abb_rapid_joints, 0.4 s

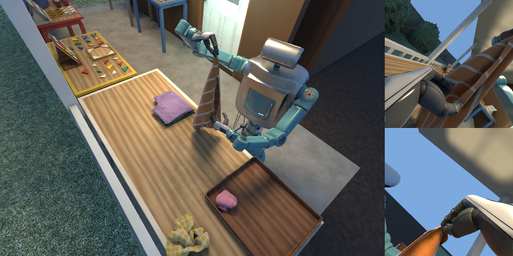R joints -57 132 114 63 160 -81 -43, 446 -200 1450, 1 75 -66, 1 66 75, 0, tips 12 38 125, 21 47 124, 2 48 125. L joints 59 0 -28 65 108 -76 22, 481 -93 1119, -76 -65 0, -65 76 0, 34, tips 15 -23 125, 21 -71 126, 4 -71 126. Torso joints 300. Base. Camera 1215 311 1970, -49 -41 -77, -67 74 4
T_ROB_R: MoveAbsJ [-57.2,132.0,113.7,63.1,160.4,-80.7,-42.6], vmax, fine, tool0;
T_ROB_R: g_MoveTo 0.0;
T_ROB_R: Set_thumb [11.9,38.4,124.8];
T_ROB_R: Set_index [21.4,46.5,124.4];
T_ROB_R: Set_middle [2.2,47.6,124.7];
T_ROB_L: MoveAbsJ [58.8,0.0,-28.4,65.0,108.0,-76.3,21.5], vmax, fine, tool0;
T_ROB_L: g_MoveTo 33.7;
T_ROB_L: Set_thumb [15.3,-22.7,124.7];
T_ROB_L: Set_index [21.0,-71.2,125.6];
T_ROB_L: Set_middle [4.0,-71.5,125.7];
Set_torso [300.4];
Set_base [0.0,0.0,0.0];

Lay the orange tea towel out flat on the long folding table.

T_ROB_R: Set_thumb [18.8,70.5,110.1];
T_ROB_R: Set_index [18.3,28.6,114.7];
T_ROB_R: Set_middle [5.0,39.1,120.0];
T_ROB_L: MoveAbsJ [56.4,-1.3,-29.9,68.6,106.0,-73.1,23.1], vmax, fine, tool0;
T_ROB_L: g_MoveTo 33.8;
T_ROB_L: Set_thumb [15.4,-22.3,124.7];
T_ROB_L: Set_index [21.0,-70.9,125.8];
T_ROB_L: Set_middle [4.0,-71.4,125.7];
Set_base [0.2,0.2,0.0];
